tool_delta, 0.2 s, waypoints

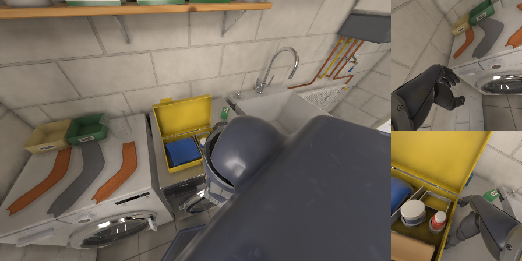R 130 576 493, -28 96 -3, -27 -5 96, 96, tips 17 -12 123, 25 107 124, 6 106 125, -10 40 66, -21 39 60. L -513 488 -81, -7 100 6, 71 9 -70, 36, tips 15 -21 124, 21 -72 125, 4 -72 125, -12 -73 122, -28 -75 109. Base. Head -56 47. Camera 602, 0 73 68, 100 0 0

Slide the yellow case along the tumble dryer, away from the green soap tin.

R532498509500503500500t506500500i502499500m500500500r500500500l500500500 L500500500500500500499t500500499i500500500m500500500r500500500l499501501 B500500500
